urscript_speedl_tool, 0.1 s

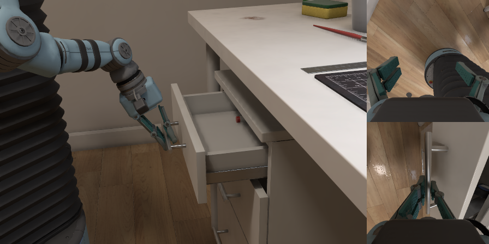R -60 412 853, 43 90 6, 89 -43 13, 11. L -511 303 1285, 0 100 0, 80 0 -60, 120. Camera 925, -2 40 92, 100 5 0

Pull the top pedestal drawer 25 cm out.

speedl(in_tool([0.001, -0.105, -0.049, -0.01, -0.04, 0.01]), a=5) # right
rq_move(255) # right
speedl(in_tool([0.000, 0.000, 0.000, 0.00, 0.00, 0.00]), a=5) # left
rq_move(0) # left
